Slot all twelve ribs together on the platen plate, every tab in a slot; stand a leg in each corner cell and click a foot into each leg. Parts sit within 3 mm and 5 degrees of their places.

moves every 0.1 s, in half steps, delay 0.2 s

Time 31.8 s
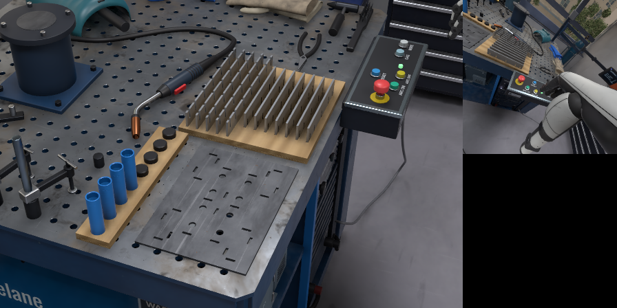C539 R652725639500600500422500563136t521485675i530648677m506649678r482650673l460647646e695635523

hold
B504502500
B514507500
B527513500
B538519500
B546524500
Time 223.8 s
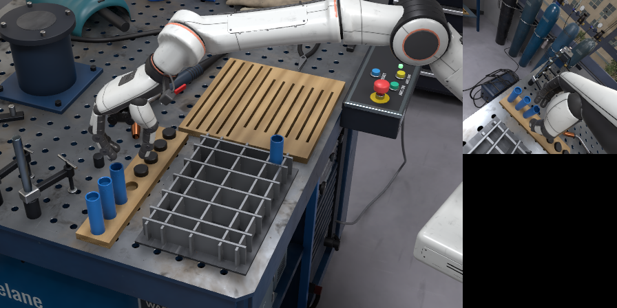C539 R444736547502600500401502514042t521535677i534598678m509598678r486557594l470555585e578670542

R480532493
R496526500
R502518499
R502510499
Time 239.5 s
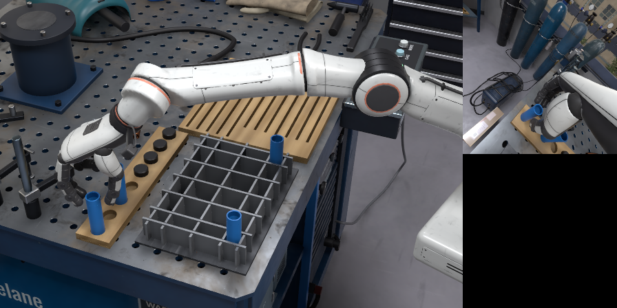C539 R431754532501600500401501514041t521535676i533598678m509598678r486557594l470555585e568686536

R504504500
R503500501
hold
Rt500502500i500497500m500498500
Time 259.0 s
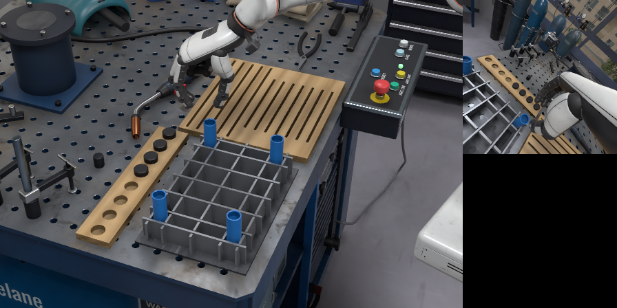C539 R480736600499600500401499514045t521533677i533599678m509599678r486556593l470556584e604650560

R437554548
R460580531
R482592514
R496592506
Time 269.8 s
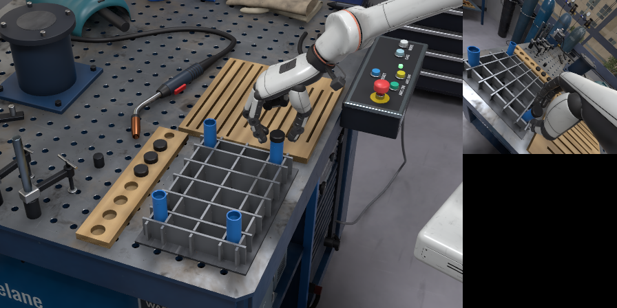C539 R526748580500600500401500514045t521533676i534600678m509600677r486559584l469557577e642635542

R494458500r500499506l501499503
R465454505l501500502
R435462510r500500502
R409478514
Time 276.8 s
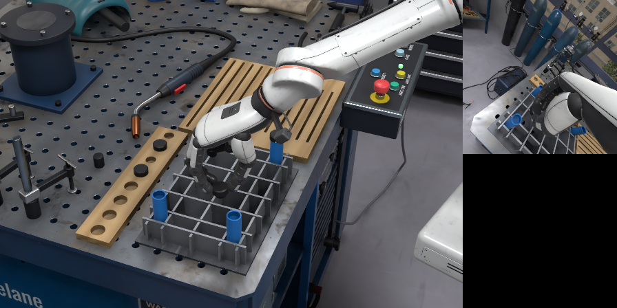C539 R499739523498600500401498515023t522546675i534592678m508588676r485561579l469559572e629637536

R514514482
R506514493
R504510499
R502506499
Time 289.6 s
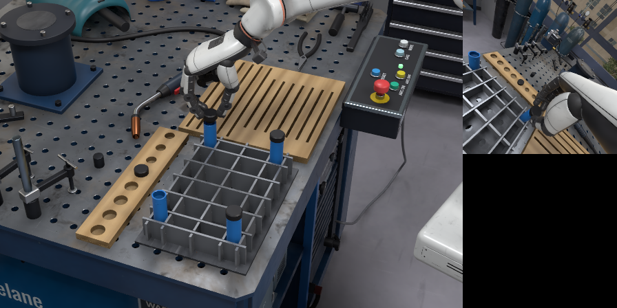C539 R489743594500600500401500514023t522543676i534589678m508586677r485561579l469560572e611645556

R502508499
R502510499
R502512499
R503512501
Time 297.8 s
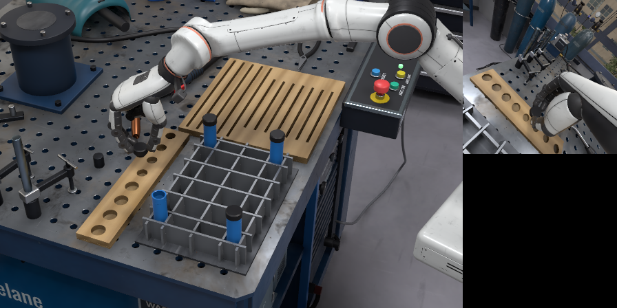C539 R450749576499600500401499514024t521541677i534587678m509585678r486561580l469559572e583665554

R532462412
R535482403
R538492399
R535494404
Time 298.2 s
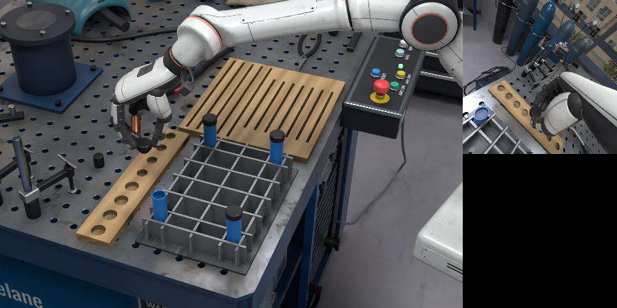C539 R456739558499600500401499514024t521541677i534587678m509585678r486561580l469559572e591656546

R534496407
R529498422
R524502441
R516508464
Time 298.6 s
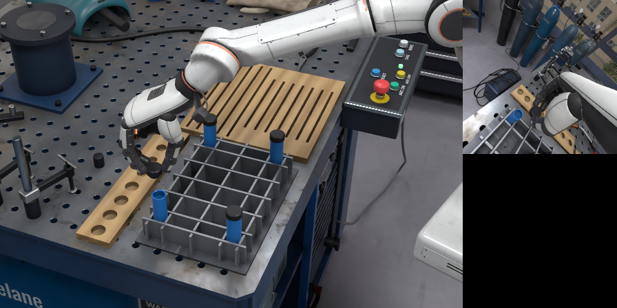C539 R463739538499600501401499514024t521541677i534587678m509585678r486561580l469559572e597651539

R508512482
R504510494
R504508500
R504504500
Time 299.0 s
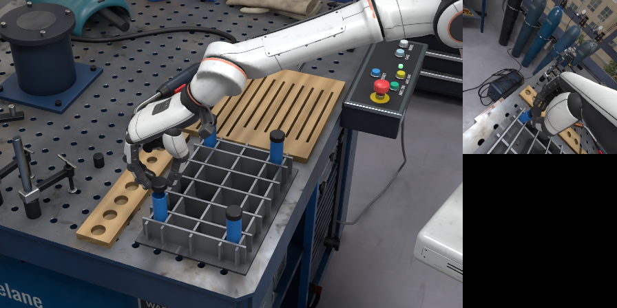C539 R464741533500600500401500514024t521541677i534587678m509585678r486561580l469559572e598650537

hold
R503500501
hold
hold
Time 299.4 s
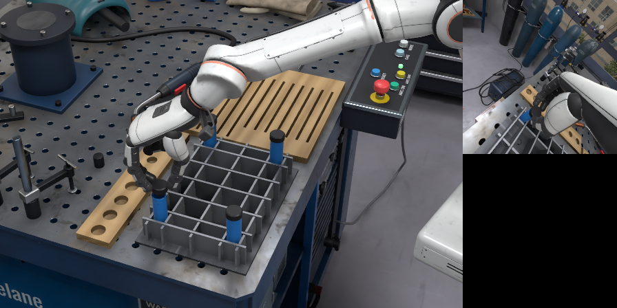C539 R465742533500600500401500514024t521541677i534587678m509585678r486561580l469559572e598650537

hold
R501498502
R499500503
R499506503
R500508500
R502510499
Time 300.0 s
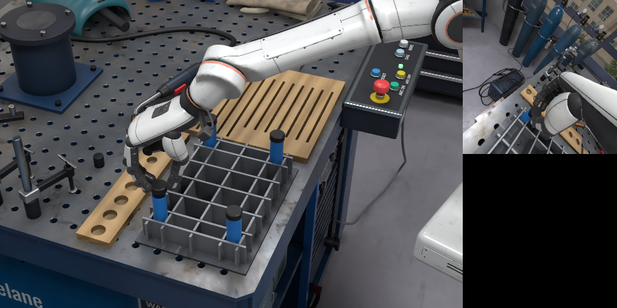C539 R464743533500600500401500514024t521541677i534587678m509585678r486561580l469559572e597651537

R504512500
R504512500
R503512501
R503514501
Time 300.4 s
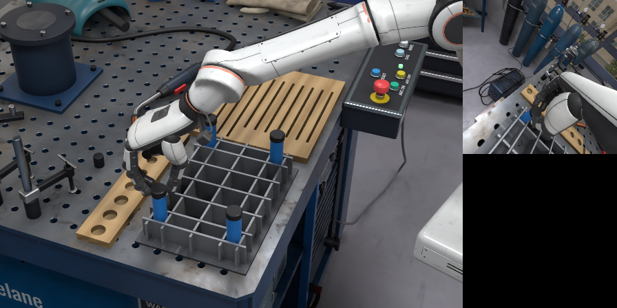C539 R464746533500600500401500514024t521541677i534587678m509585678r486561580l469559572e596651537

R504520500
R504524500
R504526500
hold
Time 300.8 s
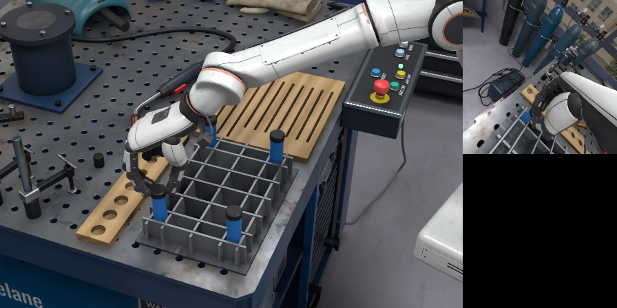C539 R464746533499600500401499514024t520541677i534587678m509585678r486561580l469559572e596652537

hold
R505516502
R505510502t503523493i498489496m500491496
R505508502t501508498i499496499m500497499
Rt500499500i500501500m500501500
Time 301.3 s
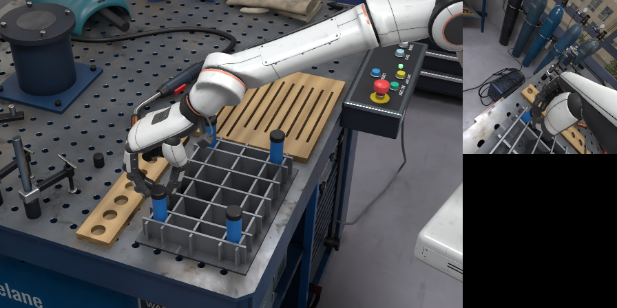C539 R464746533499600500401500514024t520541677i534587678m509585677r486561580l469559572e596652537

Rt500499500m500501500
Rt500499500i500502500m500502500
Rt500498500i500502500m500502500
Rt500495500i500507500m500508500r500499502l500499502
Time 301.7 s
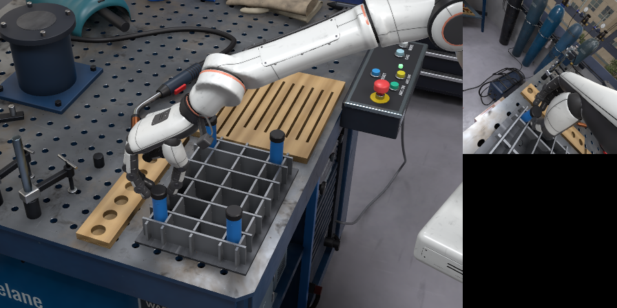C539 R464748533500600500401500514028t520538677i534589678m509587678r486561580l469559572e596652537

Rt501492500i499512499m500513500r500496505
Rt501495500i499509500m500510500r500498508l501497507
Rt501499500i500504500r500499506l501498504
R502496499m500501500r500500504l501498508
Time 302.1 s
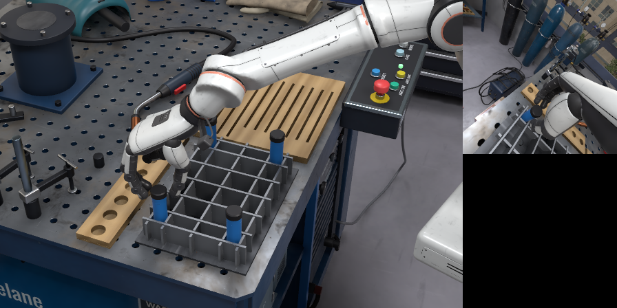C539 R464748533500600500401500514046t521532677i533600678m509598678r486557584l469558575e596652537

R502486499i500499500r500500503
R503474501r500500503l501499506
R504458500r500500503
R506446500r500500503
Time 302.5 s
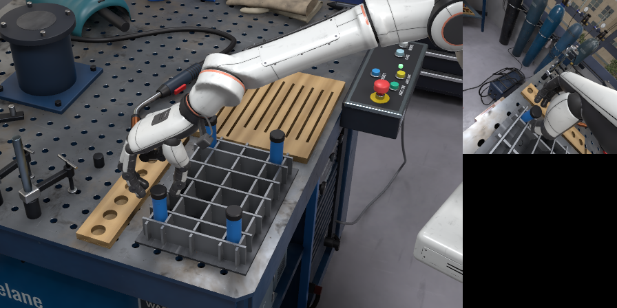C539 R464745533500600500401500514045t521533677i534599678m509599678r486558590l469556583e597651537

R511440496r500500503
R517442493
R519456493
R516472496
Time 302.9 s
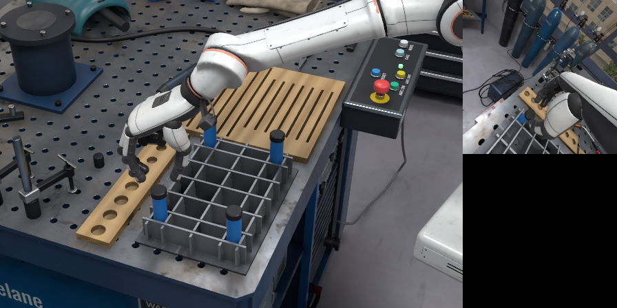C539 R466734532500600500401500514045t521533677i534599678m509599678r486558593l470555585e601648537

R510488498
hold
hold
hold
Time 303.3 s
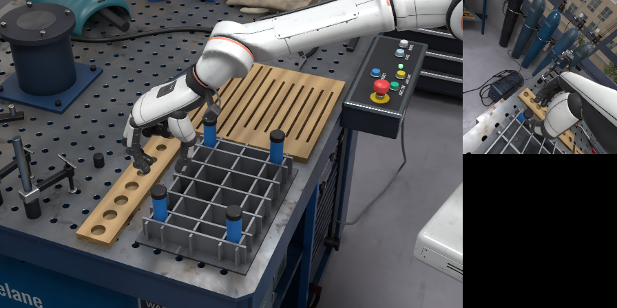C539 R467730532500600500401500514045t521533677i534599678m509599678r486558594l470555585e603647537

hold
hold
hold
hold
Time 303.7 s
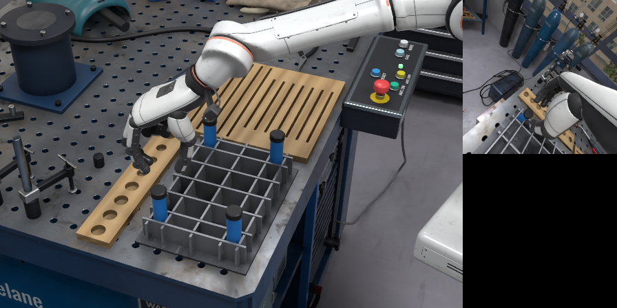C539 R467730532500600500401500514045t521533677i534599678m509599678r486558594l470555585e603647537

hold
hold
hold
hold
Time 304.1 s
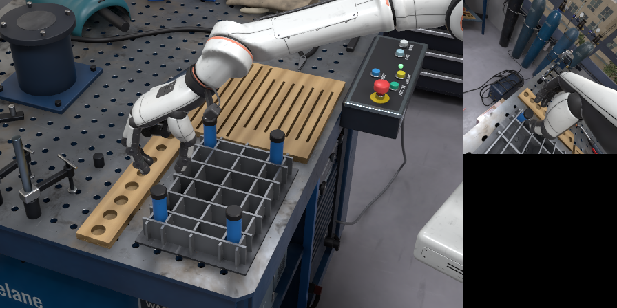C539 R467730532500600500401500514045t521533677i534599678m509599678r486558594l470555585e603647537

done
